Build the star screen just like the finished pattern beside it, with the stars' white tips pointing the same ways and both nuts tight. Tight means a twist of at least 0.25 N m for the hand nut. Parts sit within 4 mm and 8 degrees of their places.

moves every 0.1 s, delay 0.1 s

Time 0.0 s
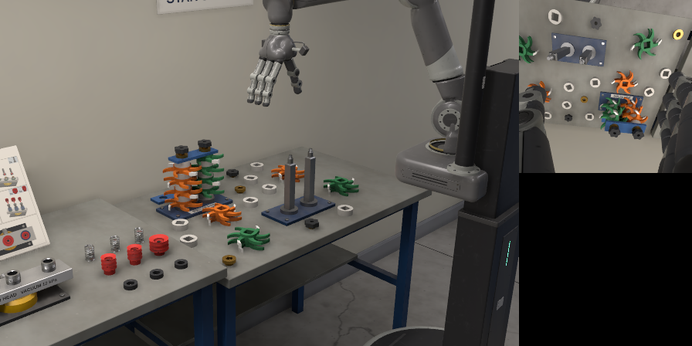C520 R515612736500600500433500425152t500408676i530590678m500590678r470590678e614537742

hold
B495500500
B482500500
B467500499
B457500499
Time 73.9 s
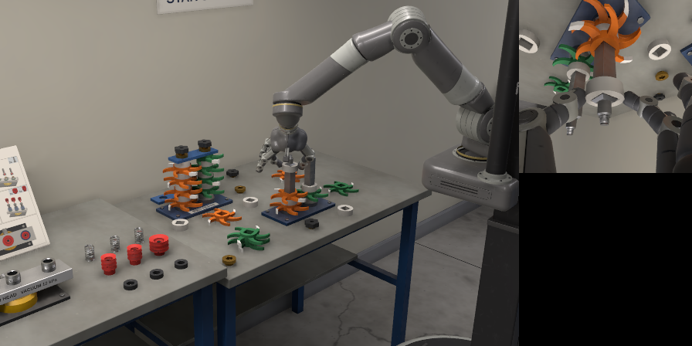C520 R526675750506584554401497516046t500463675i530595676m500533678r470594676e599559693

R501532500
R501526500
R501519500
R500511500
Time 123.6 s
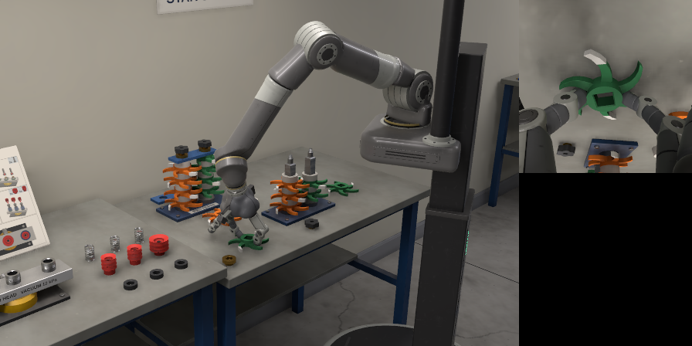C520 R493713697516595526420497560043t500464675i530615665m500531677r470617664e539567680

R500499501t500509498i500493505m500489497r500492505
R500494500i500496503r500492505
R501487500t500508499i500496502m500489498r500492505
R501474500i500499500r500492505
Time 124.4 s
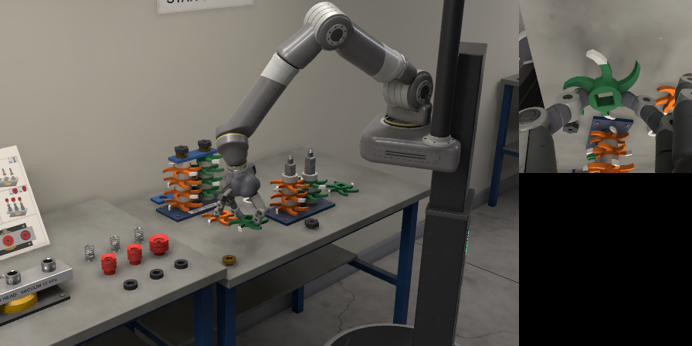C520 R494695698515595526421496561040t500467675i530602674m500530678r470600675e545555682

R507450509501504499500
R510453515500506499500
R514457521500508499500
R519464529500510499500
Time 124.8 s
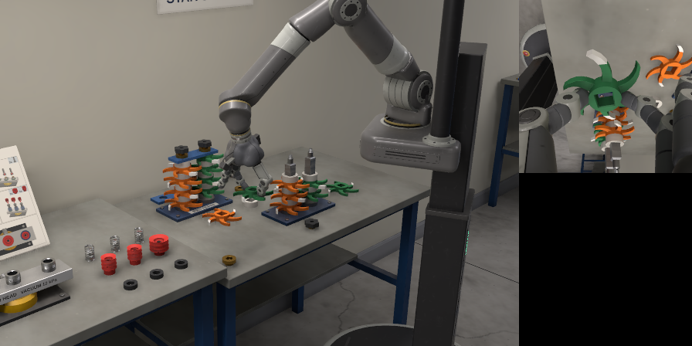C520 R496676702517595525424496565040t500467675i530602674m500530678r470600675e555540688

R524471534500511499500
R526479538500511499500
R528484540500510499500
R529488541501508499500
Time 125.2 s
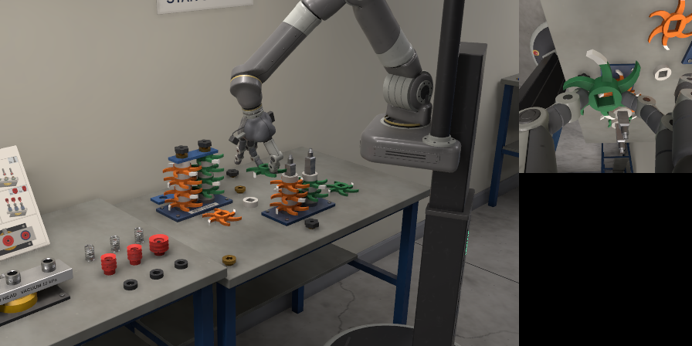C520 R506662716521595521435497576040t500467675i530602674m500530678r470600675e564529698

R529490542501507499500
R529491542500505499500
R529492542500504500500e517488518
R530493542501503500500
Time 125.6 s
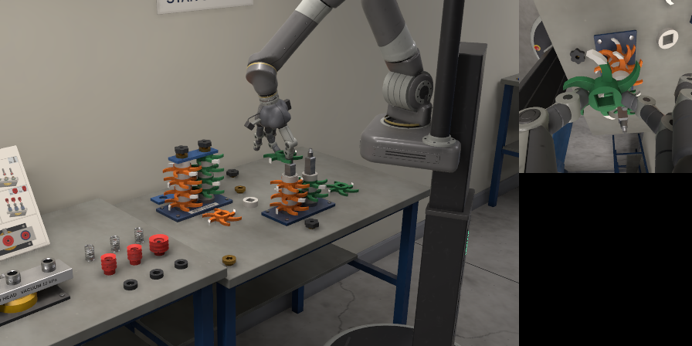C520 R519658734523595519444497583040t500467675i530602674m500530678r470600675e571521708

R530494541501503499500
R529496542
R529498541500502499500
R526500536
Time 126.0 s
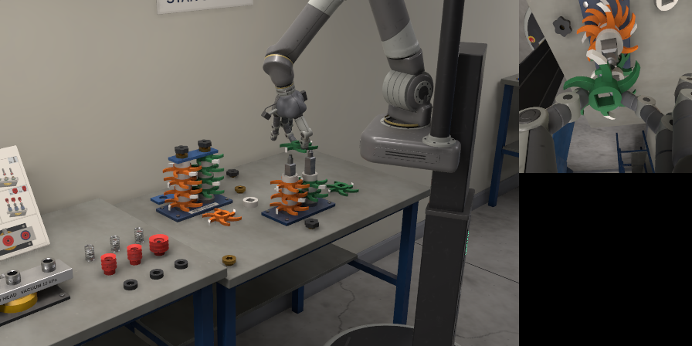C520 R534655755524595518448497585040t500467675i530602674m500530678r470600675e578517717

R521502530
R514505521
R508506513501500500500
R504504505
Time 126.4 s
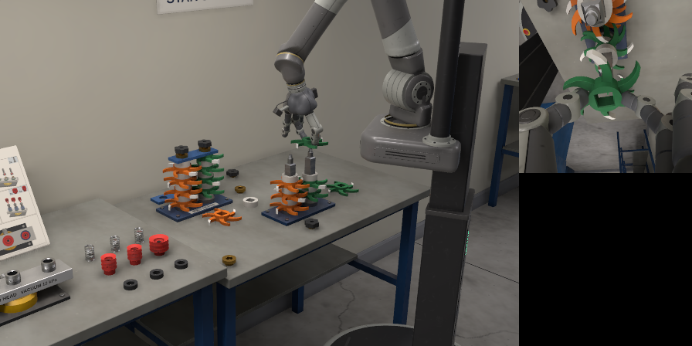C520 R542657767525595517449498586040t500467675i530602674m500530678r470600675e580515722

R501501501
R500500500501500500500
hold
hold
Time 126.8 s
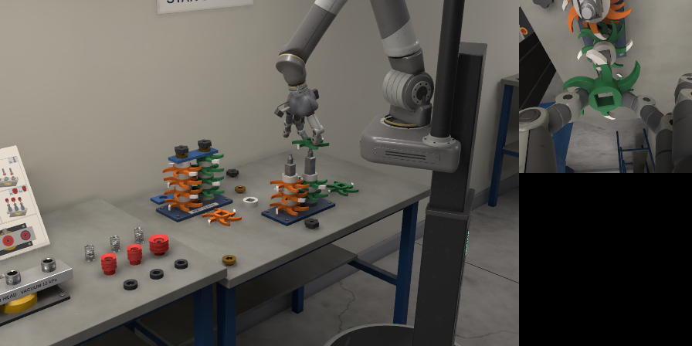C520 R543657767524595518449497586040t500467675i530602674m500530678r470600675e580515722

R500506500
R500513500
R500516500
R500516500500500501500
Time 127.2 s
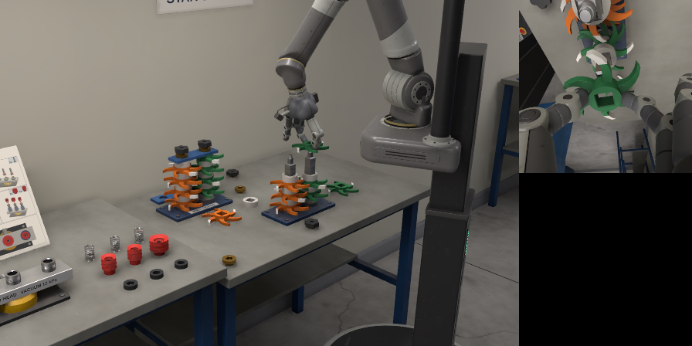C520 R543661767525595518449497586040t500467675i530602674m500530678r470600675e576517721

R500515500
R501514500
R500515500
R500517500
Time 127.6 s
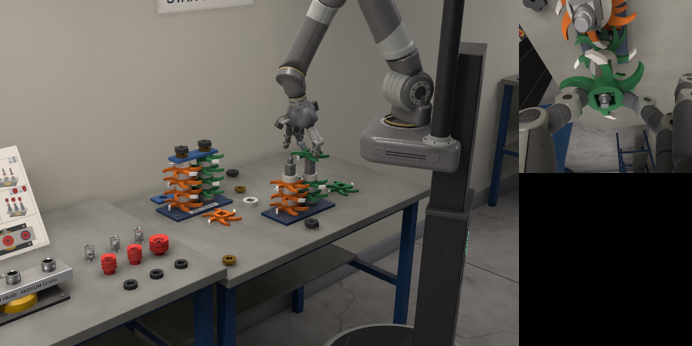C520 R543668767524595518448497586041t500466675i530602674m500531678r470600675e570520720

R499522500
R499525500
R499521500
R500516500
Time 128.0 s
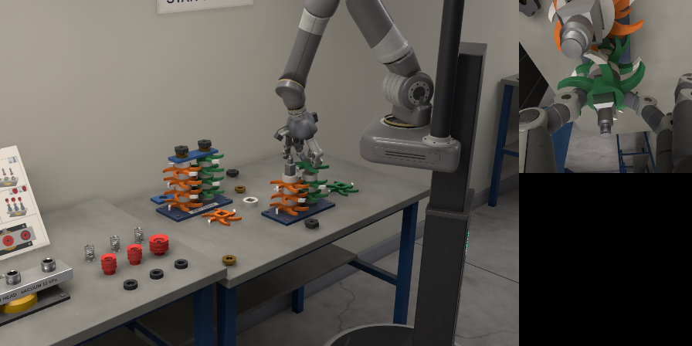C520 R543678767524595518449497586044t500464676i530602674m500532678r470600675e560525719

R500510500
R499506500
Rt500511498m500484496
hold
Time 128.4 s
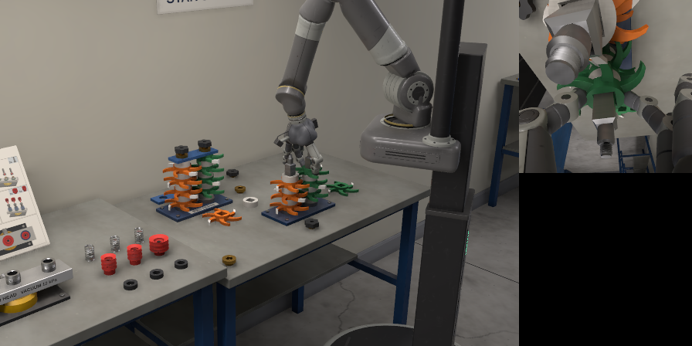C520 R543682767524595518449497586046t500464676i530602674m500533678r470600675e555528720

hold
R500501500t500506499i500503498m500491498
Rt500501500i500501500m500500501
R500500500t500499500m500502500
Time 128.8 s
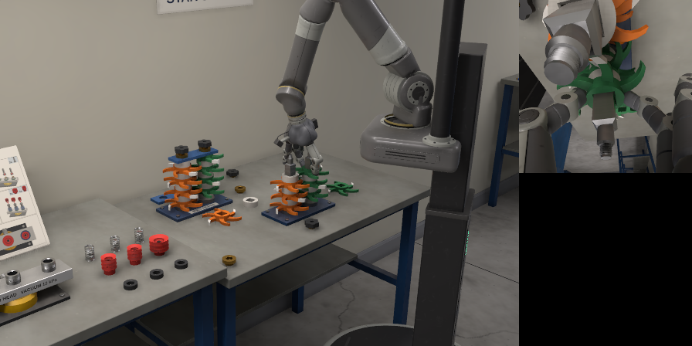C520 R543682767524595518449496586047t500464676i530601675m500534678r470600675e555528720

R500498500t500497500m500503500
R499494500t500496499m500503499
R496489499t500494499i500507496m500506499r500507496
R488482495t500495500i500513491m500505500r500514491
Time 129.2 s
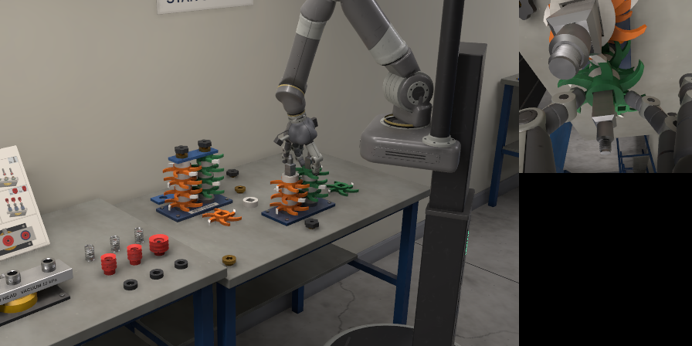C520 R542681767524595518448496586052t500461676i530602674m500536679r470600675e556528720

R478478493500499500500t500498500i500511492m500503500r500514491
R466479497500495500500i500510493r500513491
R459483506500492500500t500497500i500512491m500503500r500512490
R460490520499488501500i500510491r500510492
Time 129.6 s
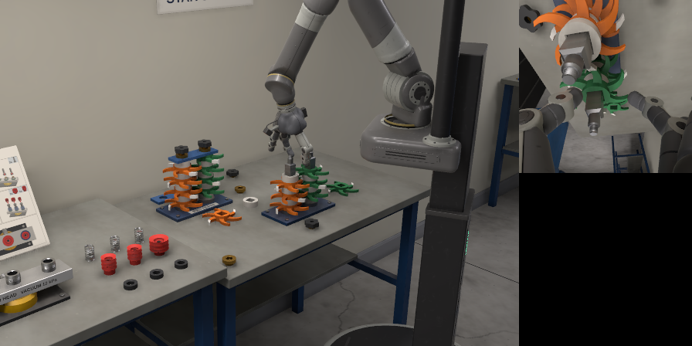C520 R531671766522596519444496583060t500457676i530616665m500541678r470616665e561525718

R465496532498485502500i500507494r500507494
R468500537498484502500i500505496
R469503536498483502500
R470506533498482502500r500501499
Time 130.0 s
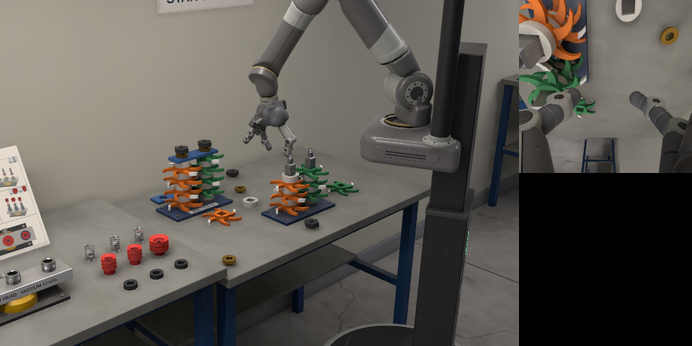C520 R515670779516596521427497568065t500455676i530623659m500543678r470623658e556527724

R470507531498483503500r500502498
R470508529498483503500
R470510527498483502500
R470511524498482502500r500503497
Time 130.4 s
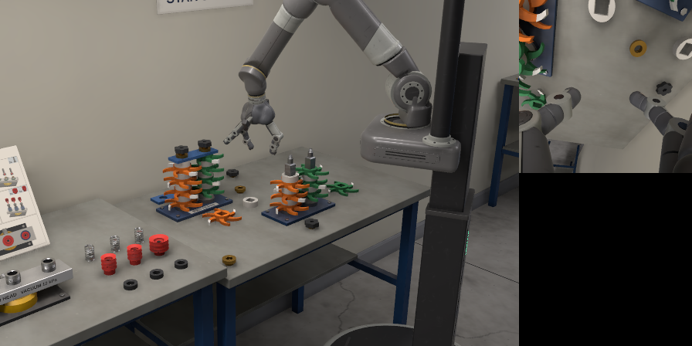C520 R501673792508597521412497547066t500455676i530623659m500543678r470622659e549532735

R470512523498482502500
R470513521497483502500
R470513520497483502500
R470514519497483502500
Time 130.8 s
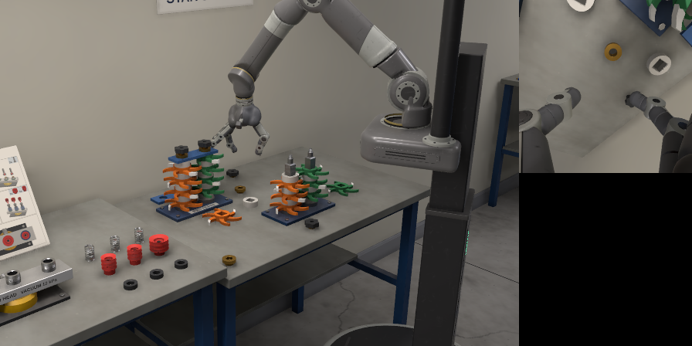C520 R488679802502598518402498522066t500454676i530623659m500543678r470622659e544539747

R470515517497482502500
R471516515498482501500
R472516514498483501500
R472517512497483501500
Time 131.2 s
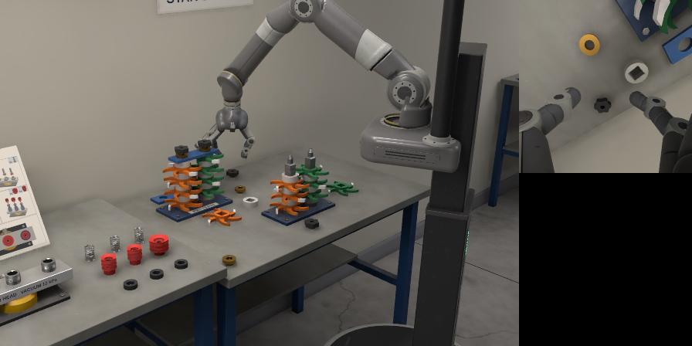C520 R474685809497599514400498495066t500454676i530623659m500543678r470622659e539549759

R473518511497483501500
R475520508498483501500
R477521505498483500500
R481520502498485500500
